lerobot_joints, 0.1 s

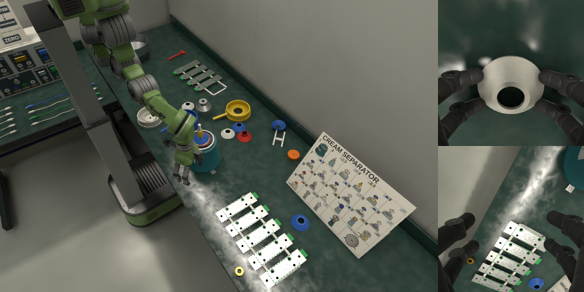R joints 90 -9 81 38 126 140 5, 81 -642 1052, 0 0 -100, 86 51 0, 79, tips 19 -47 147, 18 48 147, -18 48 147, -18 -48 147. L joints 67 -17 22 80 148 103 -29, 197 474 785, 0 0 -100, 34 94 0, 56, tips 19 36 136, 18 -36 137, -18 -37 137, -18 36 137. Torso joints 837. Base. Camera -152 -1212 1919, 35 54 -77, 83 -56 -2
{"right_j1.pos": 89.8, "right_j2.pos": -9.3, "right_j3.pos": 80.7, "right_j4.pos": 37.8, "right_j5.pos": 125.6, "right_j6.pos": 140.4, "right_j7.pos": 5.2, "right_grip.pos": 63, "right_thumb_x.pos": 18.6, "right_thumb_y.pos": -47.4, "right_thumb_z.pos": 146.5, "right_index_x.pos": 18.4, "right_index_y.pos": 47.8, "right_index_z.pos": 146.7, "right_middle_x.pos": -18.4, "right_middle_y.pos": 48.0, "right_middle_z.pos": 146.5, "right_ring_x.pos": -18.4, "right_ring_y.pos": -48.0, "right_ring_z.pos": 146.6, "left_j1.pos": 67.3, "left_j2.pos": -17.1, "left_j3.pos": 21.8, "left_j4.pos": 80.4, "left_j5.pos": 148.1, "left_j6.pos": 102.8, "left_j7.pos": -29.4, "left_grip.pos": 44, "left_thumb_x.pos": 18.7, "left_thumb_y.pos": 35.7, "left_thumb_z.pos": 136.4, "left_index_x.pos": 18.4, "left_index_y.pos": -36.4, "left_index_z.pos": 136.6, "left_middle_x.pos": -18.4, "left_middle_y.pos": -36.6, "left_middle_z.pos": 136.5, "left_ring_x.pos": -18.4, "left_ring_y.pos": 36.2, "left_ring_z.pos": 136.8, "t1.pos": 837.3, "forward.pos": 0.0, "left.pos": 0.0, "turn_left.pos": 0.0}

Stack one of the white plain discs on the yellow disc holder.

{"right_j1.pos": 89.8, "right_j2.pos": -9.2, "right_j3.pos": 80.7, "right_j4.pos": 37.7, "right_j5.pos": 125.6, "right_j6.pos": 140.4, "right_j7.pos": 5.2, "right_grip.pos": 62, "right_thumb_x.pos": 18.6, "right_thumb_y.pos": -47.2, "right_thumb_z.pos": 146.5, "right_index_x.pos": 18.4, "right_index_y.pos": 47.7, "right_index_z.pos": 146.8, "right_middle_x.pos": -18.4, "right_middle_y.pos": 47.7, "right_middle_z.pos": 146.5, "right_ring_x.pos": -18.4, "right_ring_y.pos": -47.7, "right_ring_z.pos": 146.6, "left_j1.pos": 67.3, "left_j2.pos": -17.6, "left_j3.pos": 22.4, "left_j4.pos": 81.1, "left_j5.pos": 147.5, "left_j6.pos": 104.0, "left_j7.pos": -30.0, "left_grip.pos": 33, "left_thumb_x.pos": 18.6, "left_thumb_y.pos": 30.6, "left_thumb_z.pos": 135.2, "left_index_x.pos": 18.4, "left_index_y.pos": -27.4, "left_index_z.pos": 135.3, "left_middle_x.pos": -18.4, "left_middle_y.pos": -27.8, "left_middle_z.pos": 134.5, "left_ring_x.pos": -18.4, "left_ring_y.pos": 27.2, "left_ring_z.pos": 135.5, "t1.pos": 837.2, "forward.pos": -0.1, "left.pos": 0.0, "turn_left.pos": 0.0}
